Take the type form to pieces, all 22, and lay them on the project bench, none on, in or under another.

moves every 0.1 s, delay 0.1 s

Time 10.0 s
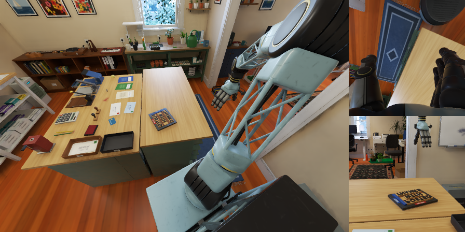C548 R591644414500600500410500456152t500408676i530590678m500590678r470590678e564517318

hold
Ri500503499r500503499
Ri500513494r500513494
Ri500520490r500520490
Ri500528482r500528482
Ri500522485r500522485
Ri500515489r500515489
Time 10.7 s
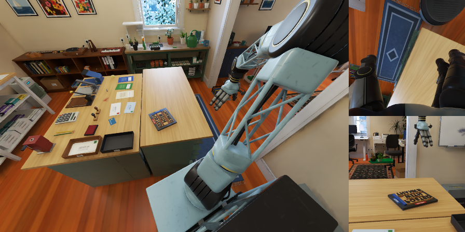C548 R591644414500600500410500456152t500407676i530614666m500590678r470614666e564517318

Ri500507494r500507494
hold
hold
R490503503500503500500t500504500m500497500
R475507507500508500500t500507503i500502498m500489504r500502498
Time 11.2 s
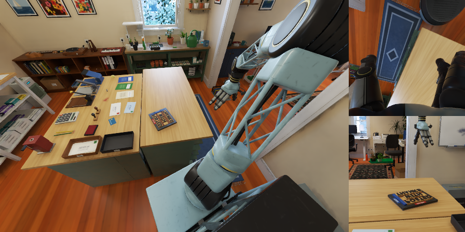C548 R591644414500600500410500457152t500407676i530621660m500590678r470621660e564517318

R462511510500512500500t500501500i500504496m500499500r500504496
R458512510500513500500t500502499m500499499
R458512510500513500500t500502499m500501498
R459511511500514500500t500503499m500498499
R458511511500514500500t500505499m500495499
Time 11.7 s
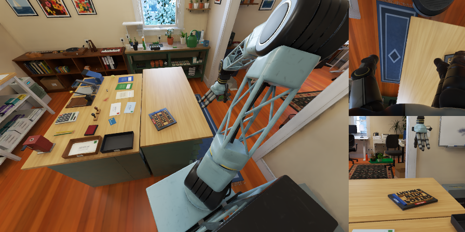C548 R573649420500600500403500476148t500413676i530620661m500585679r470620661e559517323

R458511510500513500500
R458511510500512500500t500506500m500494500
R458511510500513501500t500508500m500495500
R458512510501513501500t500509500m500495500
R459512510501513500500t500508500m500495500
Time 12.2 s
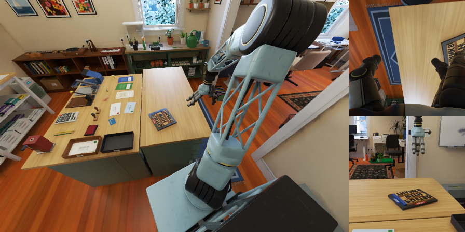C548 R552655425500600500400500500131t500422676i530620661m500577678r470620661e553519330

R458512511500513500500t500507500m500493500
R458511511500513500500t500506500m500495500
R458512511500513501500t500506500m500493500
R458511510501513500500t500506500m500495500
R458511511501513500500t500506500m500493500
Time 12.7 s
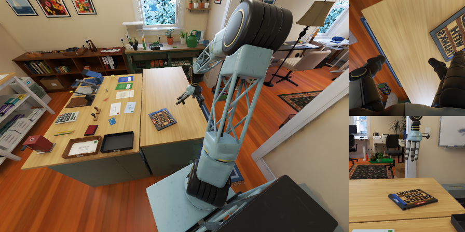C548 R531661431500600500403500524113t500432676i530620661m500568678r470620661e545522339

R458512511500513500500t500507500
R459511511500513501500t500507499m500493500
R458511510500513501500t500507499
R458510511501513500500t500506500m500492500
R459511511501513500500t500506500
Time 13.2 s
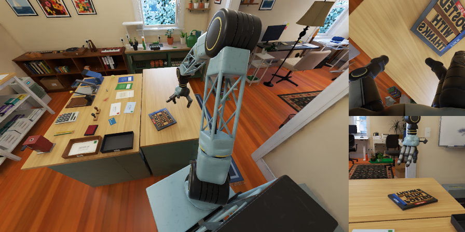C548 R510667437500600499411500546096t500441676i530620661m500560678r470620661e535526349

R459512511501513500500t500507500m500493500
R460512511500513500500t500507500m500495500e481512517
R458512511500513500500t500507500m500493500
R458511511500513500500t500504500
R458511510501513501500t500504498m500493496
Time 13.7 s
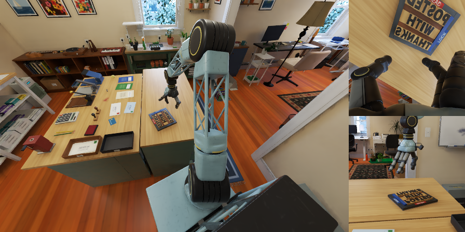C548 R489673443501600499424501565078t500449676i530620661m500550678r470620661e524532358

R459511510501513501500t500505495
R459512510501513500500t500508490m500494492
R459512511501513500500t500505492m500495492
R457511510501513500500t500506491m500495492
R459511510500513500500m500495492
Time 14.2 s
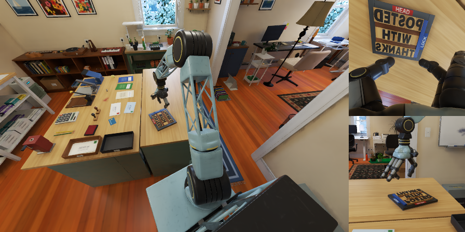C548 R469679449500600500441500581059t500457667i530620661m500540669r470620661e511539365

R469508508500509500500m500495493
R484505504t500501498m500496495
R497500501501501501500t500501497
Rt500501496
Rt500503498
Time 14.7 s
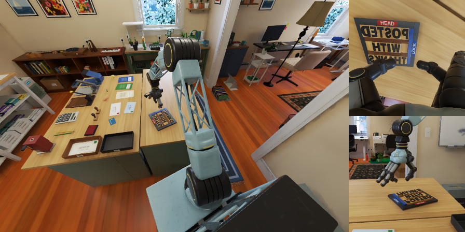C548 R458681452500600500451500587048t500462660i530620661m500534661r470620661e502545369

Rt500501502i500503497m500497499r500503497
Rt500492511m500505507
Rt500475518i500503497m500525517r500503497
Rt500458517i500503497m500540519r500503497
Rt500452508i500503497m500545511r500503497
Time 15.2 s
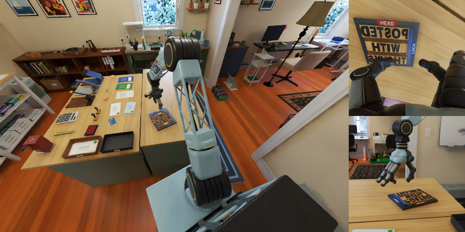C548 R458681452500600500451500587075t500450672i530618663m500548673r470618663e502545368

Ri500503497r500503497
Rt500483497i500504497r500504497
Rt500494498m500508498
hold
Rt500500499i500506494m500500499r500506494
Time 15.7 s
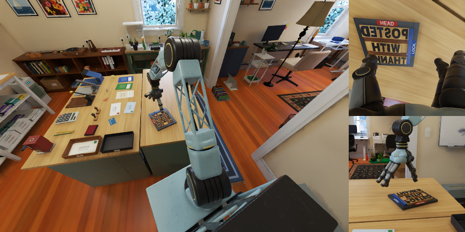C548 R458681452500600500451500587152t500408676i530619662m500588679r470619662e502545368

R500503500t500504500m500497500
R500505501t500506502i500503497m500491503r500503497
R500507501t500501500i500505496m500500499r500505496
R500506501t500503499m500498499
R500505501t500505499m500496498
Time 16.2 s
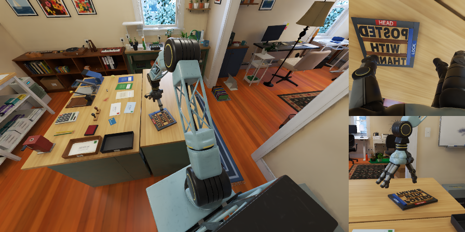C548 R458684452500600500451500587148t500412677i530620661m500584679r470620661e502546369

R500505501t500509499m500492499
R500506501t500510500m500490500
R500507501t500510500m500490500
R500506501500501500500t500508500m500489500
R500506501t500506500m500489500
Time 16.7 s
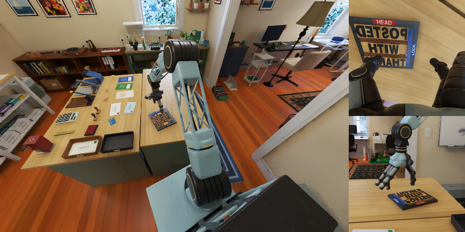C548 R458687453500600500451500587124t500424676i530623659m500572678r470623659e501547371

R499506501t500506500m500489500
R499506501t500507499m500495500
R500506501t500508499m500495500
R500505500t500508499m500494500
R500505500t500508500m500490500
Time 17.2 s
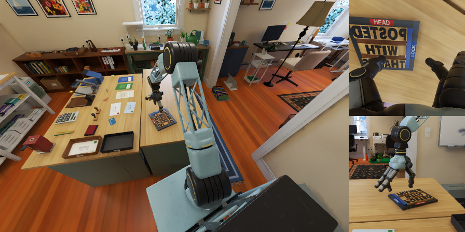C548 R458690453500600500451500587102t500434676i530623659m500560678r470623659e501549372

R500505501t500509500m500489500
R500506501t500509500m500488500
R500506501t500508500m500488500
R500506500t500508500m500489500
R500506501t500508500m500495500
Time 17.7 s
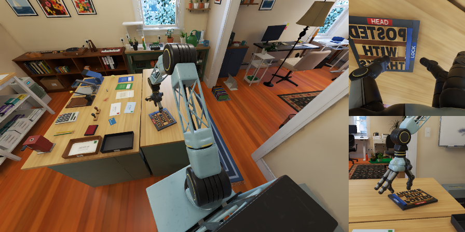C548 R458692453500600500451500587075t500445676i530623659m500543678r470623658e500551373

R500506501t500509500m500495500
R500506501500501500500t500511500m500494500
R500506500t500512500m500491500
R500506500t500512500m500489500
R499506501t500512500m500488500
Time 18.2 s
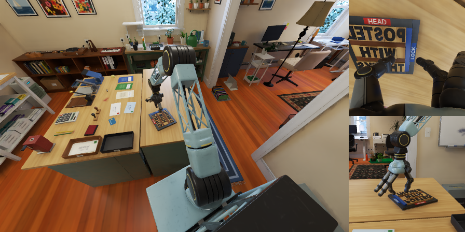C548 R458696454500600500452500588051t500459676i530623659m500533678r470623659e500553375

R500505501t500512500m500490500
R500503500t500512500m500495500
Rt500503499m500495498
Rt500509497i500498501m500484495r500498501
R500500500t500501500i500502498m500499500r500502498
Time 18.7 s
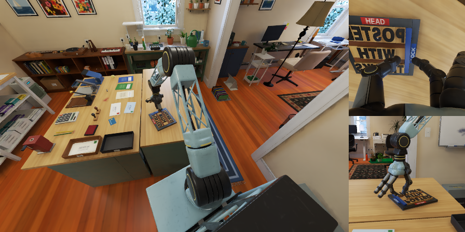C548 R458697454500600500452500588026t500472675i530623659m500521677r470623659e499554376

Ri500502498m500502501r500502498
Rt500508498i500502498m500492497r500502498
Rt500500501i500504496m500503501r500504496
Rt500502500m500498500
Rt500498502i500503497m500508503r500503497
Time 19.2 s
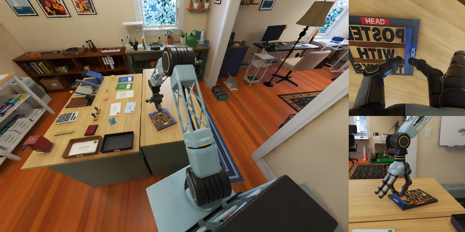C548 R458697454500600500452500588014t500477675i530619662m500515676r470619662e499554376

Ri500503497r500503497
hold
R500501500t500499500i500506494m500503500r500506494
R499504501m500502500
R498507501t500498500m500502500
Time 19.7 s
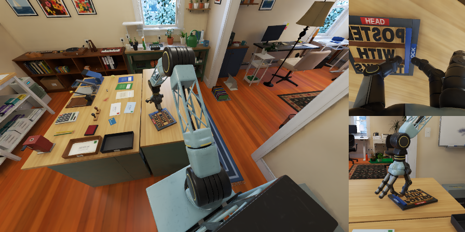C548 R458698454500600500452500588022t500476676i530618663m500521678r470618663e499554376

R498508502
R499507502t500499500
R499505501m500501500
R500506500
R500506500
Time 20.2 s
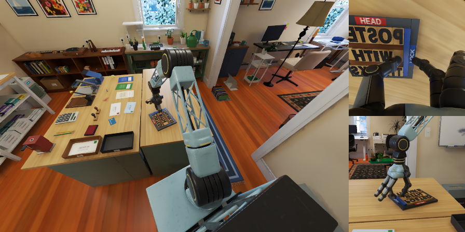C548 R457701455500600500452500588025t500474676i530619662m500523678r470619662e498556377

R500506500
hold
hold
hold
R500502500
R500504500
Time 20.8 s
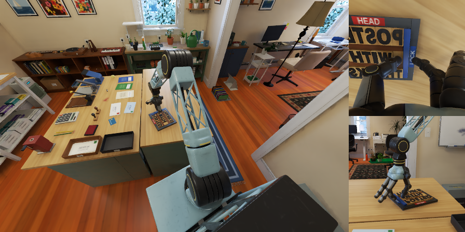C548 R457703455500600500452500588026t500474676i530619662m500523678r470619662e498557378

R500504500
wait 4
Rt500499501
hold
hold
R500502500
Rt500501500m500499500
Rt500505500m500496500
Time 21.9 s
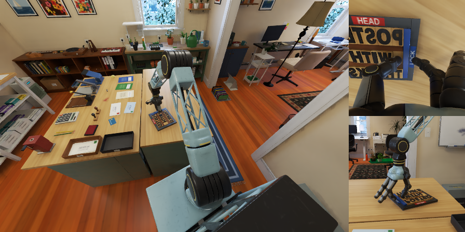C548 R457703455500600499452501588025t500475676i530619662m500523678r470619662e497558378

hold
Rm500495500
Rt500505500m500495500
Rt500505500
Rt500505500m500495500
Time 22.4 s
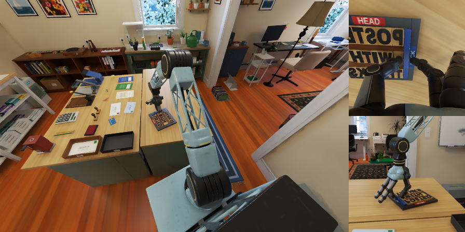C548 R457703455500600499452501588016t500478676i530619662m500517678r470619662e498558378

Rt500505500m500495500
Rt500505500m500495500
Rt500505500m500495500
Rt500506500m500495500
Rt500506500m500500499
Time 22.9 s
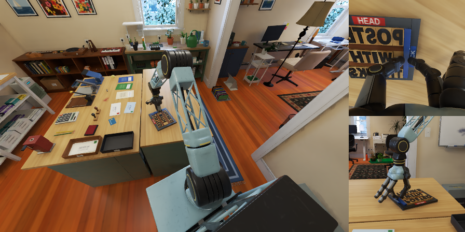C548 R457703455500600499452501588005t500483676i530619662m500512678r470619662e498558378

R500502500t500503499m500495498
Rt500504497i500503497m500492496r500503497
Rt500505497i500502499m500491497r500502499
Rt500506498i500501500m500491497r500501500
Rt500505498i500499500m500492497r500499500
Rt500505498i500497502m500491496r500497502
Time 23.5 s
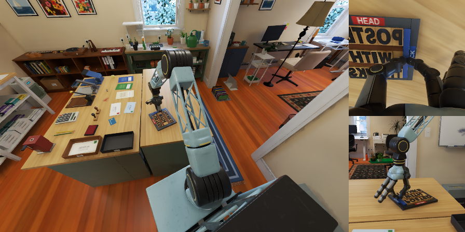C548 R457703455500600500452500588000t500487675i530619662m500508677r470619662e498558378

Rt500505498i500497503m500490496r500497503
Rt500506498m500489496
Ri500501499m500488495r500501499
R500501500t500507497i500498501m500487494r500498501
R500499500t500508497i500495504m500486494r500495504
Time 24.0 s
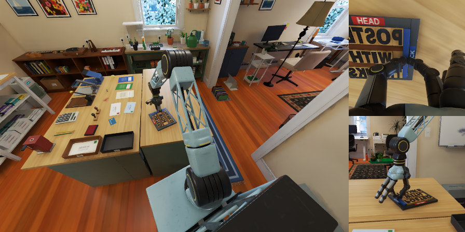C548 R457703455500600500452500588000t500488674i530614666m500507677r470614666e498557378

R500498500i500493504m500485493r500493504
R500495499t500509496i500494504m500485492r500494504
R500494499t500510496m500484492
R500493499i500494503m500483492r500494503
R501493500i500495503r500495503
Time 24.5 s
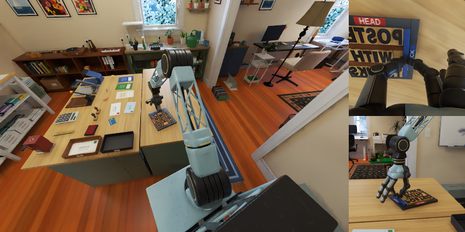C548 R457701455500600500452500588000t500488675i530607671m500506676r470607671e498556377

R501494500i500495503r500495503
Rt500511496i500495502r500495502
R500499500t500511495i500497501r500497501
Ri500498501r500498501
Ri500496502m500483491r500496502
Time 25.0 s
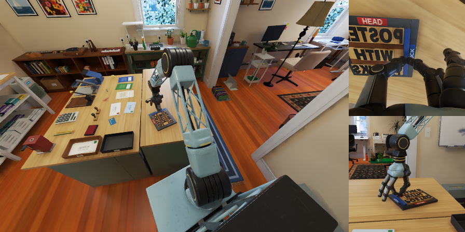C548 R457699455500600500452500588000t500488675i530599675m500506677r470599675e498555376

R500499500500499500500i500496502r500496502
R500498500500493500500t500505497i500504498m500491495r500504498
R500495499500486500500t500502500i500517490m500498499r500517490
R500494499500482500500t500494501i500527482m500508501r500527482
R500493499500481500500t500491501i500521485m500512501r500521485
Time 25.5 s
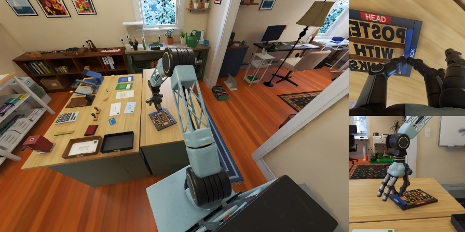C548 R457698454500600500441500581000t500488675i530606671m500507677r470606671e500555377

R500494499500481500500t500488501i500514489m500514501r500514489
R500494499500481500500t500487501m500514501
R501494499500482500500t500487500m500513500
R500494499500482500500t500487500m500512500
R501496499500482500500t500487500m500512500
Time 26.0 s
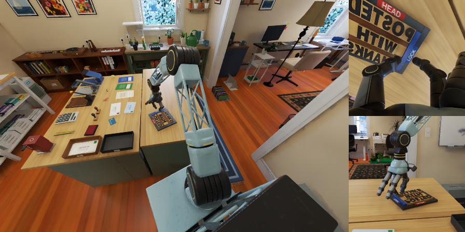C548 R457695454500600500418500558031t500472676i530625657m500526678r470625657e504554377

R501499499500481500500t500487500m500512500
R501501500500481500500t500488500m500512500
R499501500500482500500t500488500m500512500e511504505
R500500500500482500500t500488500m500512500
R500499500500482500500t500487500m500512500
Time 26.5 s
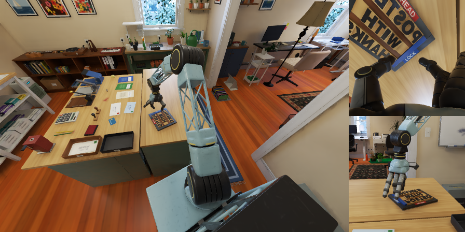C548 R457694454500600500404500528066t500455676i530625657m500544678r470625657e509554378

R500499500500482500500t500487500m500512500
R500500500500482500500t500487500m500512500
R500500500500481500500t500487500m500512500
R501500500500481500500t500487500m500512500
R500500500500482500500t500487500m500512500
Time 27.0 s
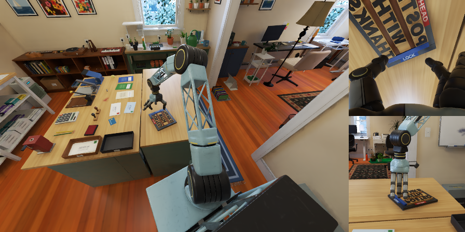C548 R457694454500600500400500496102t500437676i530625657m500562678r470625657e513556380

R500500500499482500500t500487500m500511500
R500500500500482500500t500490500m500511500
R500500500500482500500t500489500m500511500
R500500499500482500500t500489500m500512500
R499500500500483500500t500487500m500511500
